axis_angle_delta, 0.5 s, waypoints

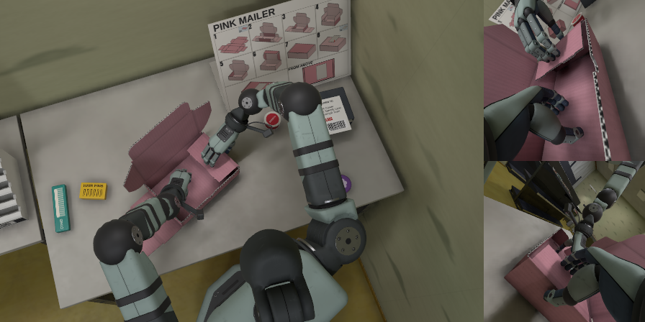R 454 -196 871, -1 25 -97, -6 97 25, 52, tips 13 7 105, 17 71 106, 4 72 106, -11 71 102. L 461 -68 815, 1 0 -100, -65 76 -1, 45, tips 13 -11 104, 18 -68 105, 4 -68 105, -10 -69 102. Base. Camera 75 55 2143, 24 -22 -95, -66 -75 0

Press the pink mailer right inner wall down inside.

right position: 0.4 -0.2 -1.2; rotation: -1.00 -0.02 0.00 9.1; gripper: 1.9; thumb: 0.1 2.2 -0.4; index: 0.0 -1.3 -0.2; middle: 0.0 -0.9 -0.2; ring: 0.0 -0.5 0.0
left position: -0.2 0.2 -1.3; rotation: -0.71 0.35 -0.61 0.3; gripper: 4.2; thumb: 0.1 -0.3 0.1; middle: 0.0 0.0 0.1; ring: 0.0 0.0 0.0
base: 0.0 0.0 0.0
